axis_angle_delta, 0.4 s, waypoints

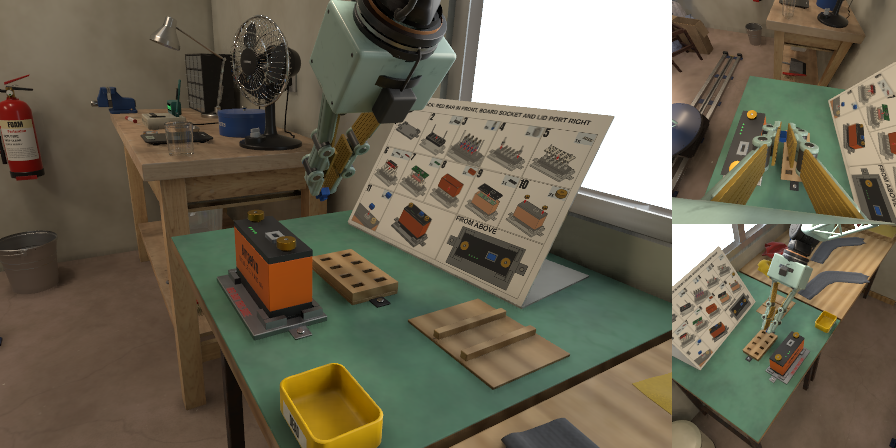R 900 -192 176, 1 64 -77, 100 -1 1, 13. Camera 620 -736 325, 46 82 -34, 88 -48 2

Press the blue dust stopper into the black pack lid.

position: -5.9 -2.7 0.2; rotation: 1.00 0.01 0.01 22.4; gripper: 0.7
